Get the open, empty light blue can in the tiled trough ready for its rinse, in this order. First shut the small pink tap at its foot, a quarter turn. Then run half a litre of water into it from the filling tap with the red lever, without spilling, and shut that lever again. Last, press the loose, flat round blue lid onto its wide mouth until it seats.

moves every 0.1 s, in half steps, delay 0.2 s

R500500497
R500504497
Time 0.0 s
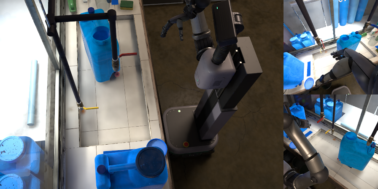C562 R541746452482562424419535548081t513490603i518589604m503590605r489590602e574760531

R500516497e500516500
R500532497e500534500
R500550497e500548500
R500562497e499556504
R500560497e499556504
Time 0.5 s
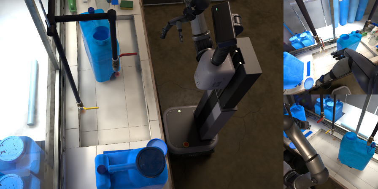C562 R540750452482562424419535548081t513490603i518589604m503590605r489590602e573762532

R501558498e500554503
R501552498e500552500
R501550496e500552500
R500548497e500550497
R500548497e500550497
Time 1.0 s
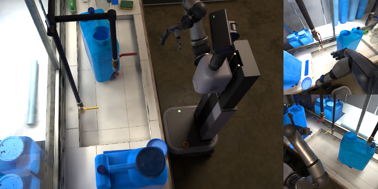C562 R541763452482562424419535548081t513490603i518589604m503590605r489590602e573774532

R500540497e501548493
Re501532493
hold
hold
R502502497
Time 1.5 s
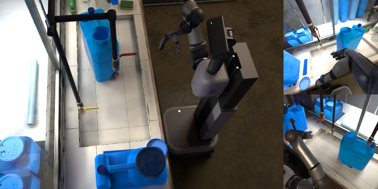C562 R540771452482562424419535548081t513490603i518589604m503590605r489590602e573785531

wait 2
R500500497
hold
Ri499500500m500489500r500496501
Ri497500500m500467492r500476499
Ri496500500m501452473r501449481
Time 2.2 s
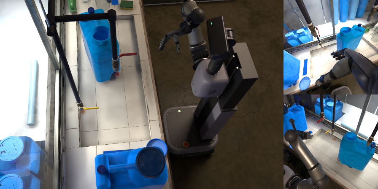C562 R541771452482562424419535548081t513490603i518589604m503590605r489590602e573785531

Ri496500500m502460461r502450459
Rm502479465r503470459
Rm501494481r502492471
hold
Rr500500495
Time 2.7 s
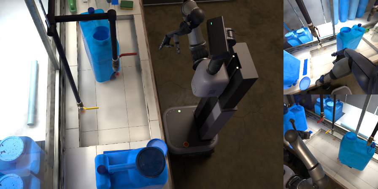C562 R541771452482562424419535548061t513490603i513588604m505538569r492534568e573785531

R498506499502502501500t500506501i500493501m500500499
R492522504504508501500t500511501i500488501
R481544511509518502500t500513501i500488501r500500499
R471568518513528503500t500513500i500493499
R463584524516534505500t500512500i500493499
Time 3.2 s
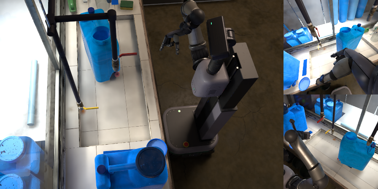C562 R540773453481563425420535549052t513495604i513581606m505537562r492534556e574785532

R459594526519538505500t500503500i500499500
R458600528521540506500t500513499i500487499m500500498r500500499
R458602528521542506500t500503500i500496500m500499500r500499500
R458602528521542506500t501510499i501489499m500500499r500500499
R456602526522540505500t500498500i500502500m500500501r500500501
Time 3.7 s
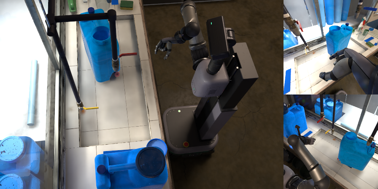C562 R531793459460570442436524573027t513512604i513567605m505537561r492534555e573787535

R456602526520540503500
R456602526520540503500
R456602526521540506500
R456602526521540506500
R454602525521542506500
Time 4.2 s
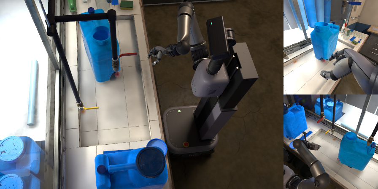C562 R521813466444575465458511590026t513512604i513566605m505537562r492534556e570787532

R454602525521542506500
R454602525521540506500e453498427
R454602525519540505500e459496416
R455602528519540505500e463498402
R455602528521540506500e463504389
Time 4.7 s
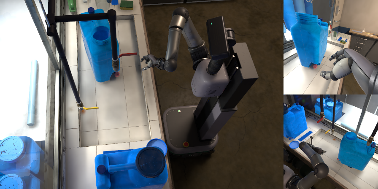C562 R510838473435576499490494599027t513512604i513566605m505537562r492534556e559785516

R452602528521540506500e454522391
R450602527521538506500
R449602526516534505500
R448598527515526504500
R446590526512518504500
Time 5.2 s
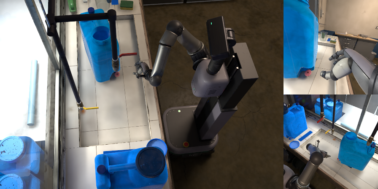C562 R500858480435571527518481596027t513512604i513566605m505537562r492534556e551789498

R446580523509508502500
R445572520507500501500
R445566518504492501500
R449560516503490500500
R456550514500490500500
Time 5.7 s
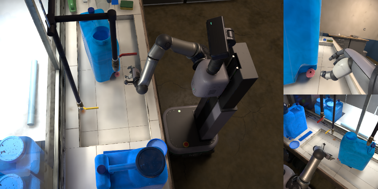C562 R488877486438567541531473591027t513512604i513566605m505537562r492534556e539804489

R468538511500492500500
R482522506
hold
hold
hold
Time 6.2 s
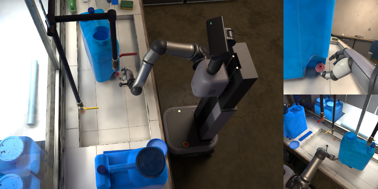C562 R479888489436567538525472592027t513512604i513566605m505537562r492534556e534813488

hold
hold
R501496498
R502496497
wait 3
R498504503503496500500
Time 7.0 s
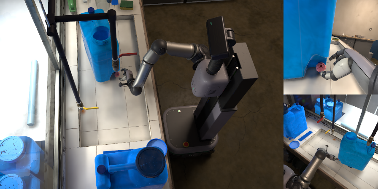C562 R479888489436567538525472593027t513512604i513566605m505537562r492534556e535813488

R491512508503492500500
R487518510503488500500
R484520513501486498500
R484520513503486500500
R486520512503486500500
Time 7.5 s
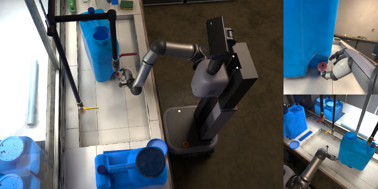C562 R477890490434566535520470593027t513512604i513566605m505537562r492534556e534814488

R486518512502488501500
R487516510500490500500
R491510505500492500500
hold
hold
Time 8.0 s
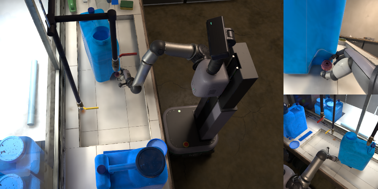C562 R473895492431566530511469595027t513512604i513566605m505537562r492534556e533816489

hold
Rt500505500i500496500
Rt500512500i500488500
Rt500512500i500488500
Rt500505499i501494499r500500499
Rt501514496i502484495m500500498r500500497
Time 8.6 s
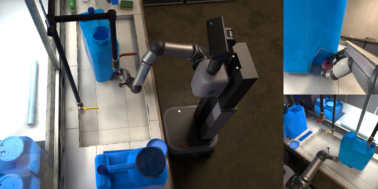C562 R473895493431566529511469595022t513516604i512564605m505537562r492534556e533816489

Rt503526490i504472489m500500497
R501498498t503528489i504470488
Rt504531488i506467487m500500497r500500498
R502498497500502500500m500500497r500500498
R500496497499516502500t502530488r500500498
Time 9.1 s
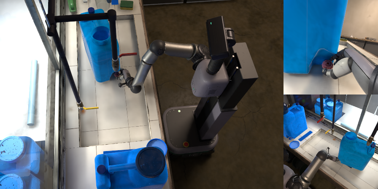C562 R473895493431566529510469595016t513521604i513561605m505537560r492534553e533816489

R501496496496530502500t503531487m500500497r500500498
R501498496493540502500
R501498496492542501500m500500498r500500498
R501498496490542503500m500500498r500501498
R501498496492544504500
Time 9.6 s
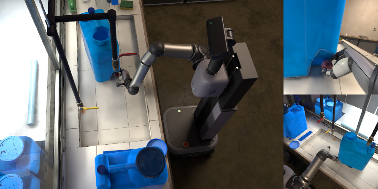C562 R473895493435566537524471593016t513520604i512560605m505537556r492534550e532819488

R501498496491544505500
R501498496491542505500m500501499r500501499
R501498496489542507500
R501498496491542508500
R500498497490542510500
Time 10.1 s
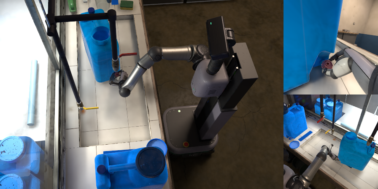C562 R473895492448568552553478582016t514520604i512560605m505537553r492535548e530827485

R500498497491540511500
R500498497491540511500
R500498497491538511500t501532487r500501499
R501498498494528508500
hold
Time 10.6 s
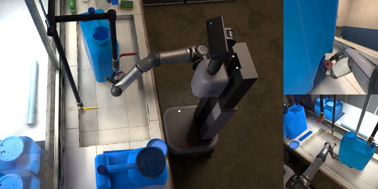C562 R473895492462569562579489560017t514520604i512560605m505538553r492536548e530839481

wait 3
Rt501525491i504476492
Rt500509498i501491498
Rt500499500i500501500
Rt500498500i500502500
R501498498t500497500i500503500
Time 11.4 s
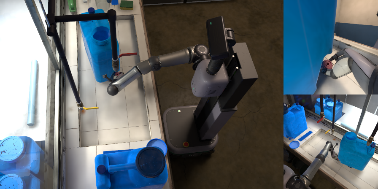C562 R473895492466569564584492553018t514519604i512561605m505538553r492537547e530842480

Rt500497500i500504500
Rt499492500i500507500m500499504r500499504
Rt499495500i500504500m500499506r500497505
Ri501500500m500499506r500498505
Rm500500505r500499505
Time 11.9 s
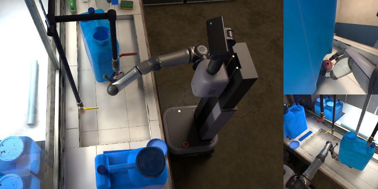C562 R473895492466569564584492553027t513513604i512567605m505537555r492536549e530842480

R503498500500498500500m500500504
R503498500502486497500t500501500r500500503
R503498500506474492500
R504498501507464491500
R506498502509460489500
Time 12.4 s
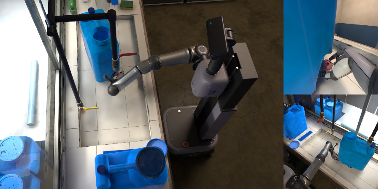C562 R473895492464569563582491557027t513511604i513566605m505536562r492534555e530841481

R506498502509458492500
R506498499509458492500
R504498501509458492500
R504498501509458492500
R506498502509458495500
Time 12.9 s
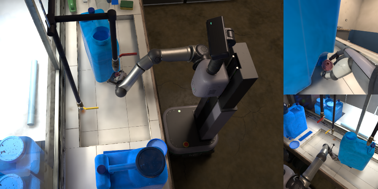C562 R473895492451568555560481578027t513512604i513566605m505536562r492534555e530831485

R506498502509458495500
R505498504510458497500
R503498502510458497500
R503498502510456497500
R504498501507458498500
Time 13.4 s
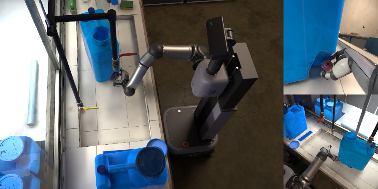C562 R473895493438567542532473591027t513512604i513566605m505536562r492534555e531822487

R504498501504470498500
Ri500501500
hold
hold
Ri501502501
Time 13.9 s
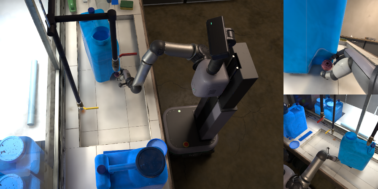C562 R473895493431566529511469595027t513512604i512566605m505536562r492534555e533816489

hold
R500498500t500508500i501492500
R499498502t500512500i500488500
R499500502t500506500i500493500
Rt500506498i501492498m500500499r500500499
R498500499500508500500t502518495i503480494m500500498r500500498
R497500498497522500500t503530489i505470488m500500497
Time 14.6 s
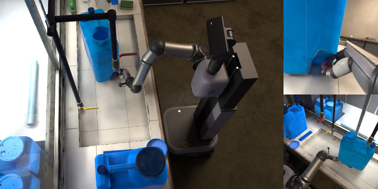C562 R473895493431566529511469595019t513517605i512562606m505536562r492534555e533816490

R498500496494534501500t503531489i504470488r500500498
R498500496493540502500t504533487i506468486m500500497r500500498
R499500494492542504500r500500498
R498498496492542504500m500500497r500500498
R500500497489542504500t504529489i504471488r500500498
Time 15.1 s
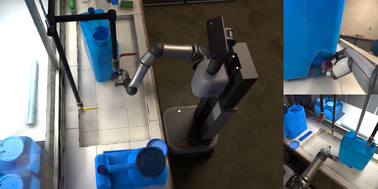C562 R473895493438567542532473591016t512519604i513560605m505537558r492534552e531822488

R500500497491542505500t503521494i503478493m500500497r500500498
R500500497491542505500t503516496i502483495r500500498
R500500497492542507500t503518496i503481495m500500498r500501498
R500500497491540508500t503522494i503478493m500501498r500501498
R500500497490540510500t503526492i503475492
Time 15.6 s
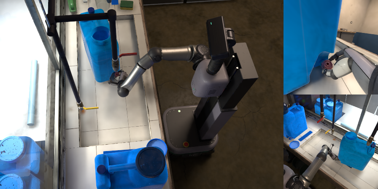C562 R473895493450568553557480579017t513519604i513560605m505537555r492534549e530828486

R498498499491532508500t503524493i502476492r500501498
R500498500496520505500t503525492i502475491
Rt504528490i504472489
Rt506531488i505469487
Rt506532487i506468486
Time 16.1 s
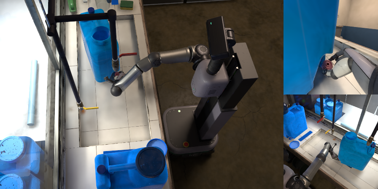C562 R472895493460569560575487565017t511519604i512560605m505538553r492536547e530836483

hold
R503500500t505525492i504475491
Rt501509498i500491498
Rt499499500i498500500
Rt499498500i499502500
Rt499497500i499503500
Rt500496500i500504500
Rt501493500i500506500m500499504r500499504
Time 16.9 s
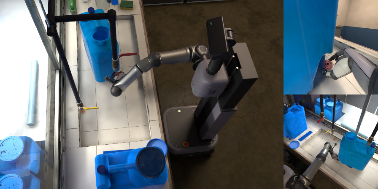C562 R473895493460569561576487564021t511517604i513562606m505538553r492536546e530837483

Rt501495500i500504500m500499506
Rm500499506r500499504
Rm500500505r500499505
Rm500500504
Rr500499504
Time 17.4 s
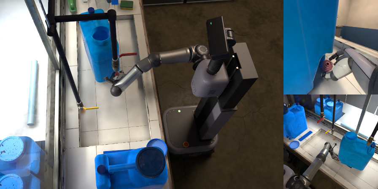C562 R473895493460569561576487564028t512511604i513567606m505536559r492535551e530837483

R502496497
R507488491
R512478482
R517470475
R520468472e506468487
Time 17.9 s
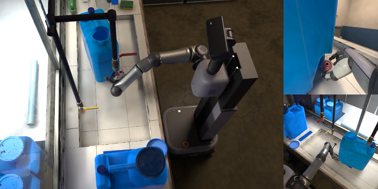C562 R473894491460569561576487564029t512511604i513567606m505536562r492534555e530835482

R520470475e508466483
R516474480e508472483
R511482486e506482489
hold
hold
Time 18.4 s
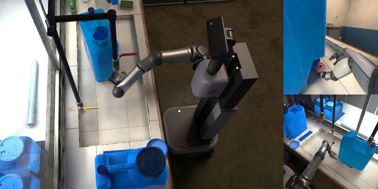C562 R476888487460569561575487564029t512511604i513567606m505536562r492534555e531830480

hold
R502500501501494498500
R502502504502486497500
R502504507505476497500
R503506510507470495500
R503508510508466496500
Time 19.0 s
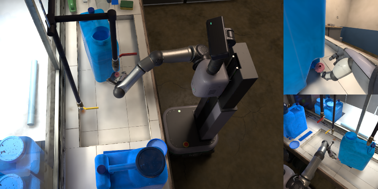C562 R477888486459569560573486567029t512511604i513567606m505536562r492534555e531828480

R503508510508466496500
R503508510508466493500
R503506510508466493500
R503506510508466493500
R501508511508466496500
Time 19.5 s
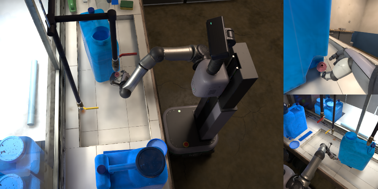C562 R476890488447567552555480581029t512511604i513567606m505536562r492534555e532822482

R498510512508466496500
R496512512507468495500
R493514512505470497500
R488514511504472498500
R488514511506476499500
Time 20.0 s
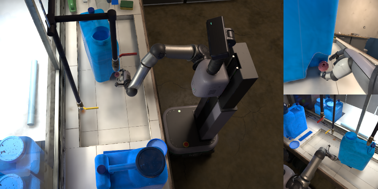C562 R475892491438567541532473591029t512511604i513567606m505536562r492534555e533817484

R490512510504480498500
R495508506
R498502503500494500500
hold
hold
